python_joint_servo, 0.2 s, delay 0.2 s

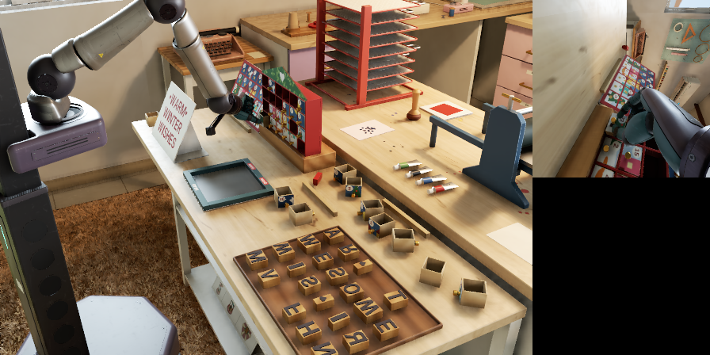R joints 34 61 19 97 -64 -36 -52, 664 -83 80, 77 -23 -59, 30 95 2, 6, tips 16 30 124, 16 60 125, 6 44 74, -10 40 66, -21 39 60. Torso joints 747. Base. Camera -401 -1379 788, 57 67 -49, 75 -66 -3
arm.servo_j([0.599, 1.069, 0.335, 1.694, -1.110, -0.632, -0.902])
arm.gripper.move(0.006)
arm.move_thumb(0.016, 0.030, 0.124)
arm.move_index(0.016, 0.060, 0.125)
arm.move_middle(0.006, 0.044, 0.074)
arm.move_ring(-0.010, 0.040, 0.066)
arm.move_little(-0.021, 0.039, 0.060)
torso.move(0.747)
base.move(0.000, 0.000, 0.000)

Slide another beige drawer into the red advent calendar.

arm.servo_j([0.596, 1.081, 0.337, 1.663, -1.132, -0.621, -0.875])
arm.gripper.move(0.008)
arm.move_thumb(0.015, 0.031, 0.125)
arm.move_index(0.015, 0.062, 0.125)
arm.move_ring(-0.010, 0.040, 0.065)
arm.move_little(-0.021, 0.039, 0.059)
